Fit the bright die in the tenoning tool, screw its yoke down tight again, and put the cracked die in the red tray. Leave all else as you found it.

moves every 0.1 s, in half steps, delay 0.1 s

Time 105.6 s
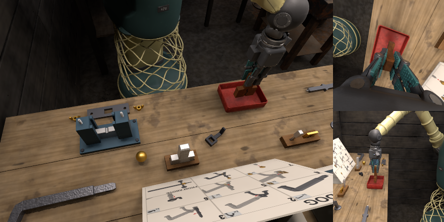C557 R571629366500600500522500403018e482513423

R499512501
R499510501
hold
hold
hold
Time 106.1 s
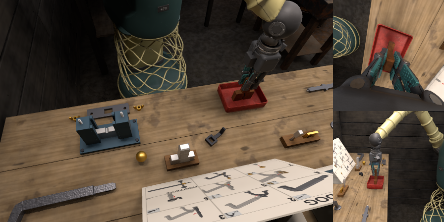C557 R571634366500600500522500402018e483515422

R500504500
R500508500
R500496500
hold
hold
hold
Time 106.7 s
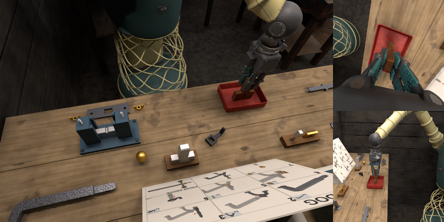C557 R571634366500600500522500402018e483515422

hold
hold
R500500503500500500524
hold
hold
R500500500
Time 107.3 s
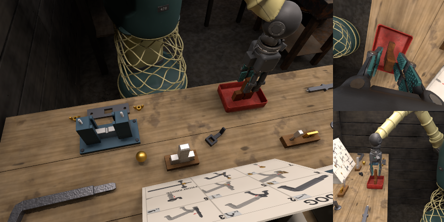C557 R571634366500600500522500402042e483515422

R500492500
R500472500
R497448500500500500506
R491426497
R480418486
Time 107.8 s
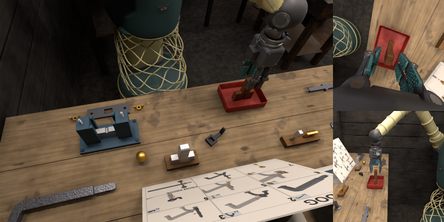C557 R570624366500600500522500402048e480511424

R460434461
R441458437
R429480421
R425494419
R425500419
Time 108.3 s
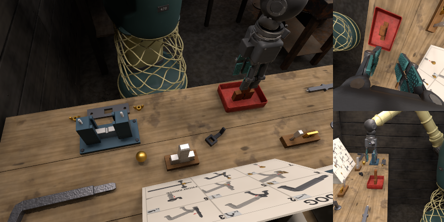C557 R557613352500600500522500403048e470510421

R425500419
R426500421
R431500425
R431502425
R429504423
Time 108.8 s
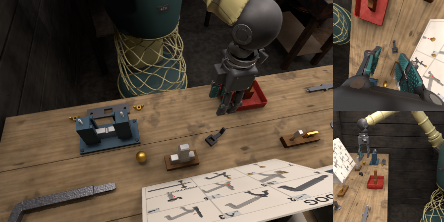C557 R537613330500600501522501403048e458514410

R431504422
R432504423
R434504430
R438508440
R455512454
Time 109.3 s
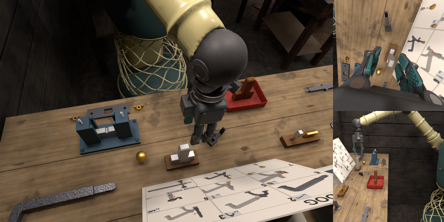C557 R517615308500600501522501403048e447522399

R474512469
R490506487
R497500497
hold
hold
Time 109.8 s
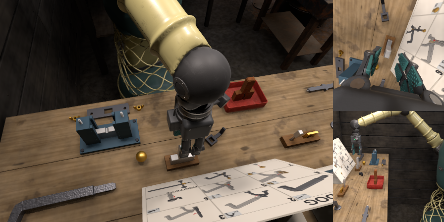C557 R514617304500600500522500403048e446524397

R499518504
R497538509500502500500
R497552506
R497552503
R499544501
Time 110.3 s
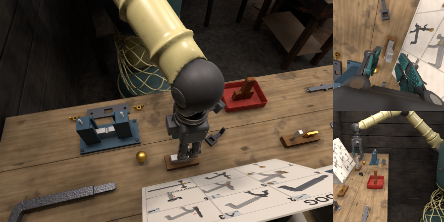C557 R513625305500600500521500402048e446525396

R500534503
R501524501
R503518500
R503510500
hold
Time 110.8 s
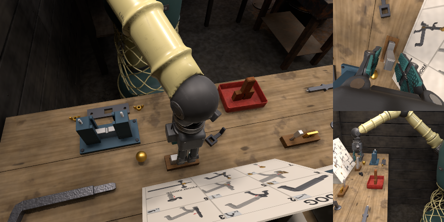C557 R513633305500600500521500402048e447528393

hold
R500500500500500500460
R500500500500500500460
R500500500500500500460
R501498501500500500480
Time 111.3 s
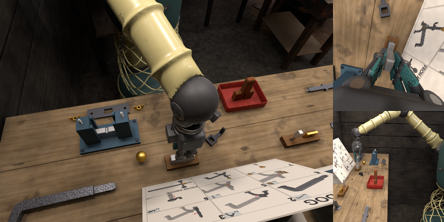C557 R513633305500600500521500402018e447528393

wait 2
R501480501
R501458501
R501434501
R497418503
R489408506
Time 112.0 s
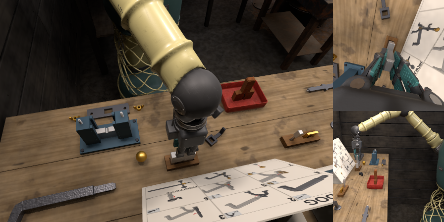C557 R513626305500600501521501402018e446526395

R478400509
R459402516
R444410524
R428430528
R417450531
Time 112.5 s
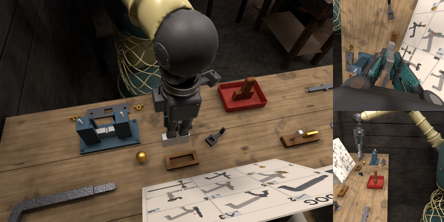C557 R503601309500600500521500402018e434514406

R406470534
R402484536e413476538
R400490537
R400492534
R402494536
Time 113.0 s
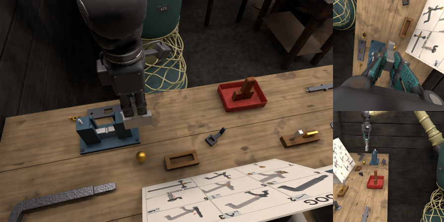C557 R477596317500600500521500402018e412507417

R406496537
R416508533
R435522524500498500500
R465534513
R486536506
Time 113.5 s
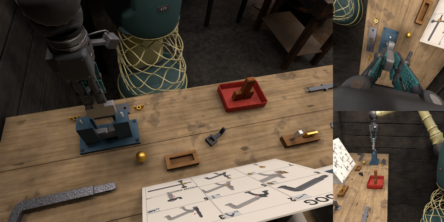C557 R456599324501600500522500403018e396507424

R500518503
R503502503
hold
hold
hold
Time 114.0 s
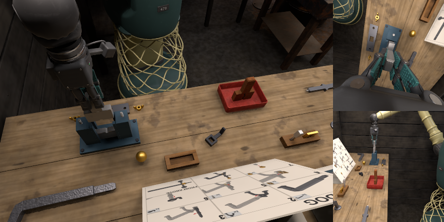C557 R455604325500600500522500403018e396507423

hold
hold
R503492503
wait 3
R501504501
R501514501
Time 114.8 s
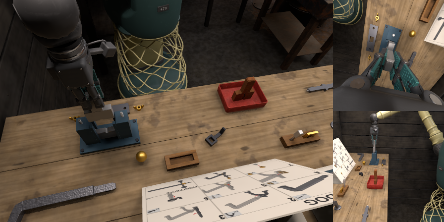C557 R455604325500600500522500403018e397507423

R501520501
R500522500
R500526503
R503534503
R503540503
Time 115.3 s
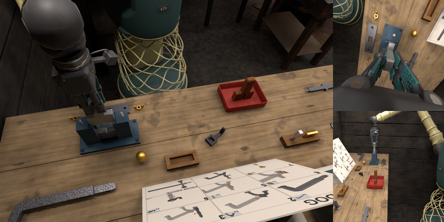C557 R455610325500600500522500403018e397508421

R504542501
R504536501
R503526503
R503510503
hold
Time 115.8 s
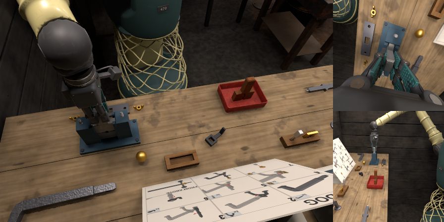C557 R455621325500600500522500402018e398511417

hold
R501494501500500500500
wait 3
R501498501500500500524
hold
hold
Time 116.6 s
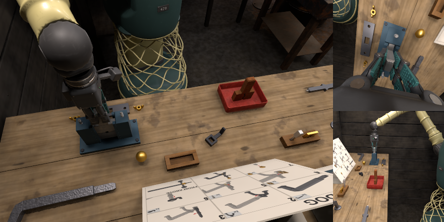C557 R455622325500600500522500402019e398511417

hold
R500492500
R499472501
R500448506500500500524
R497424514
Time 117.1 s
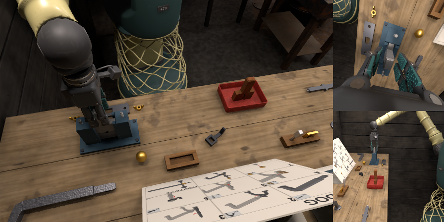C557 R455619325500600500522500402042e398510418

R493422533
R487444565
R485484588
R485534585
R488574564
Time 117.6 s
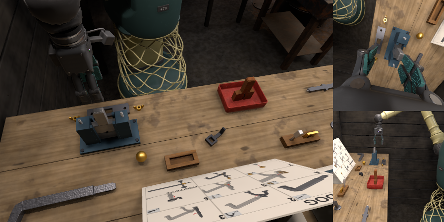C557 R452605340500600499522499402066e391503435

R494600541e488510489
R495604526
R496602516
R499590510
R499568504
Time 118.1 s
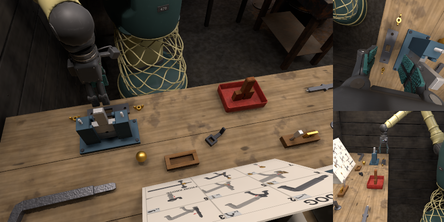C557 R450632348500600500522500402066e392506427

R500542503
R501516501
R501502501
hold
R500500500
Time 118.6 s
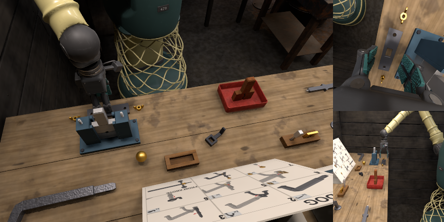C557 R450639349500600500522500402066e393507425

hold
hold
R500500500
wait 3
R503522500
R504542501
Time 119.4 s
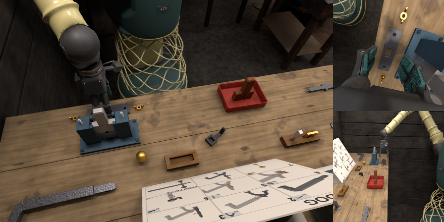C557 R449640349500600500522500402066e393508424

R504548501
R503538503
R500530503
R500522500
R500514500
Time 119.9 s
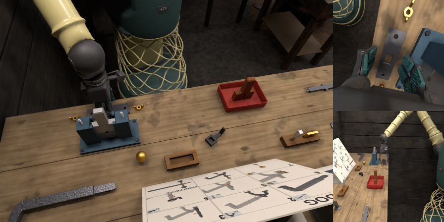C557 R450650349500600500522500402066e397510418

hold
hold
R500498500500500500460
R500498500500500500460
R500500500500500500460
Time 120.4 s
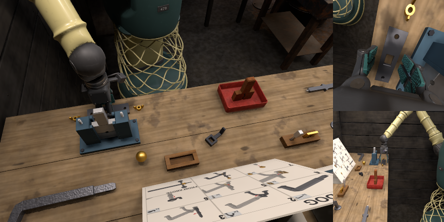C557 R450652349500600500522500402056e397511417

R501498501500500500460
R501500501500500500490
R501500501500500500490
R500500500500500500490
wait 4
R500476500
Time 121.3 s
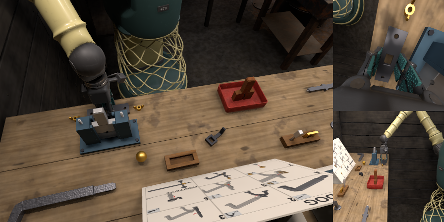C557 R450652349500600500522500402042e397511417

R501448499
R501420499
R503400500e473480549
R504390496
R504386490
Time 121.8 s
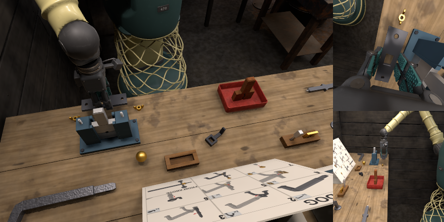C557 R450634348500600500522500402042e393507426

R504388484
R505392474
R509406456
R512428436
R514464419
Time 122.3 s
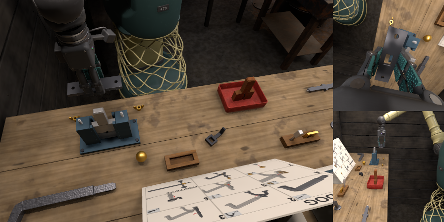C557 R452605338500600500522500402042e392503432

R514498413
R512522436
R507528467
R503516491
hold
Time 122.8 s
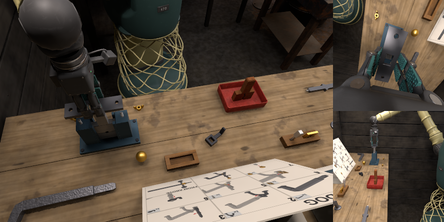C557 R454609324500600501522501402042e397508422

R501498501
hold
R501498501
R503508503
R504518504
R503524503
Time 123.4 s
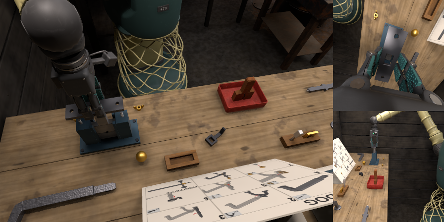C557 R455610324500600500522500402042e398508421

R501526501
R501530501e497510486
R501530501
R501526501
R500522503
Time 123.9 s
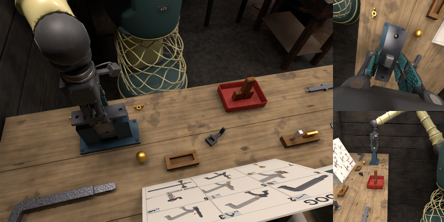C557 R455619325500600500522500402042e398510418

R500518503
R501516501
R501510501
hold
hold
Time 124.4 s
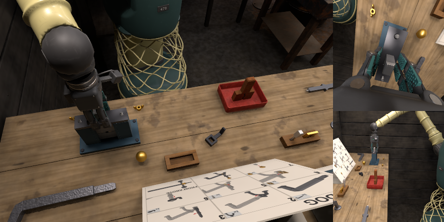C557 R455624325500600500522500402042e398511416

hold
R500496500
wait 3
R501500501500500500522
hold
hold
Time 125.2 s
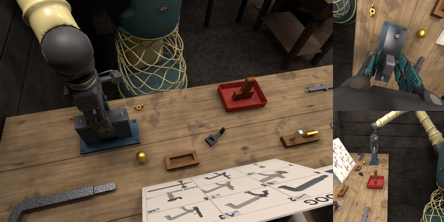C557 R455624325500600500522500402050e398512416

hold
R501492501
R501472501
R507454501500500500476
R523448502
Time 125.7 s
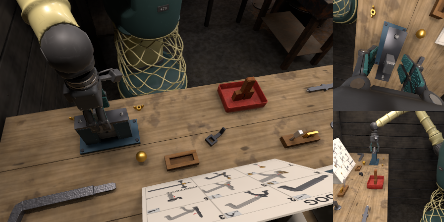C557 R455621325500600500522500402064e398510418

R547456506
R577478510
R591494524
R584500551
R561500575
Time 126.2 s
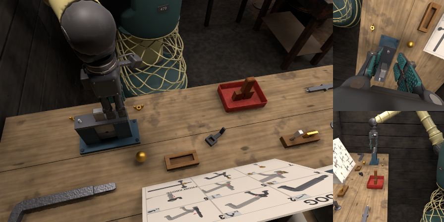C557 R470614328500600500522500402040e408507418

R530502593
R507518593
R494552572
R492582548
R493596527
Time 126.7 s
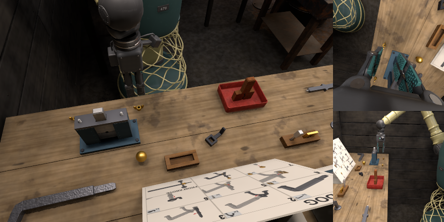C557 R477621350500600500522500402040e410501427

R496586516
R499564507e509518467
R501542501
R500520500
hold
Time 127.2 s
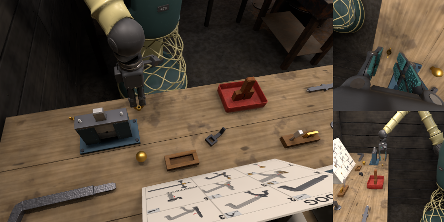C557 R476639353500600500522500402040e414504421

hold
hold
R501522501500500500494
R501542501
R501548499
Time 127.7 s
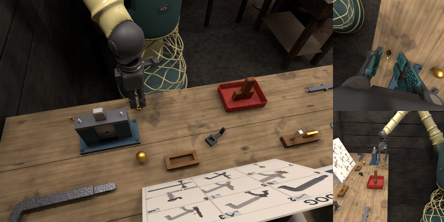C557 R476641353500600500522500402039e414505420

R501540499
R500530500
R500524500
R500514500
hold
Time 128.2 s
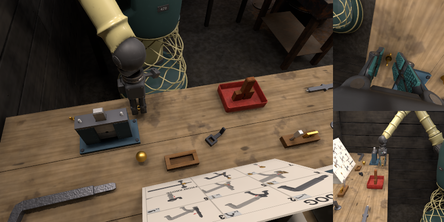C557 R476652353500600500522500402034e418508414

hold
R501500501500500500466
R501500501
hold
hold
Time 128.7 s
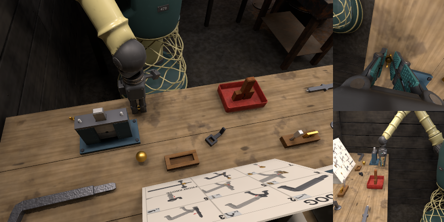C557 R477652353500600500522500402012e418508414

hold
hold
R500478500
R500452500
R501424499
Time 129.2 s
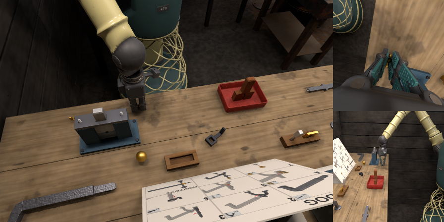C557 R476649353500600500522500402012e418508415

R503408494
R500400489
R497400486
R494400477
R490402470
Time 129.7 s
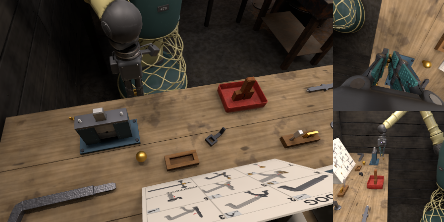C557 R476621349500600500522500402012e409501428

R485410458
R479424444
R475450425
R473482416
R479530432
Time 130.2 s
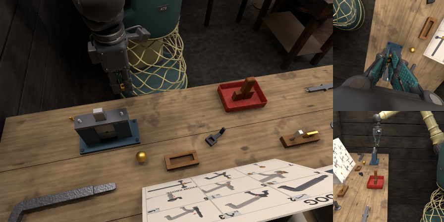C557 R470604333500600501522501402012e406504425

R488566461
R497566486
R501548499
R501524501
hold
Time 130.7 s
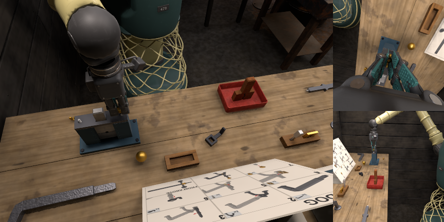C557 R469617328500600500522500402012e407508418

hold
R500500503
R501502501
R501506501
R501510501
R501512504e496504496
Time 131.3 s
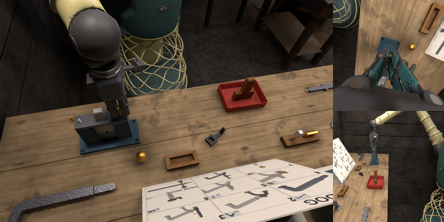C557 R469618328500600500522500402012e408508417

R501510504e496504496
R501506501e499502496
hold
R500500503
hold
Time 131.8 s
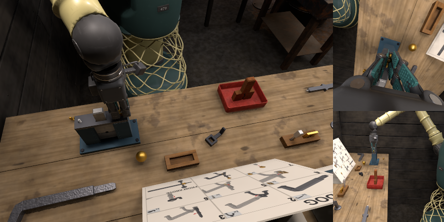C557 R469620328500600500522500402012e407509416

R500500503500508500500
R500500503500550500500
R500500503500594500500
R501500504501616501500
R501500504501622501500
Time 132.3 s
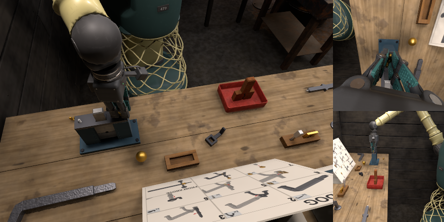C557 R469620328501600500476500403012e420503421

R501500504501622501500
R501500504501622501500
R500500503501622501500
R501500501501620501500
R501500501501620501500
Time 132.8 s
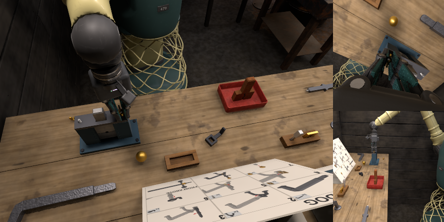C557 R469620328501600499405501469012e442499427

R501500501501622501500
R501500501501622501500
R501500501501620501500
R501500501501620501500
R501500501501612501500
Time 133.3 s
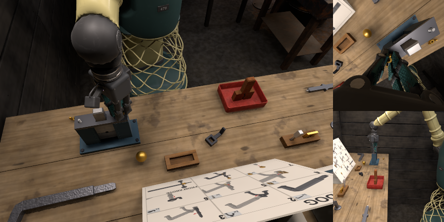C557 R469620328501600499431501573012e471503432

R501500501501570501500
R501500501501524501514
hold
hold
hold
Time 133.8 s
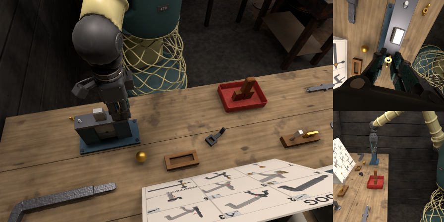C557 R469620328500600500478500598026e484507434

R500496500500492500500
R500482500500450500500
R500468500500406500500
R497470500500384500500
R500484500500380500500
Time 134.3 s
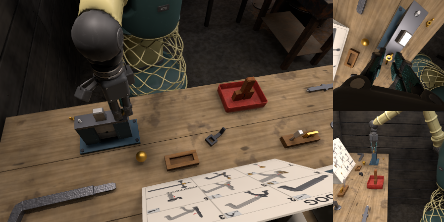C557 R470617328500600500445500584026e475503434

R503496500500380500500
R500498500500382500500
R499498501500382500500
R500498500501380499500
R501500501501380499500
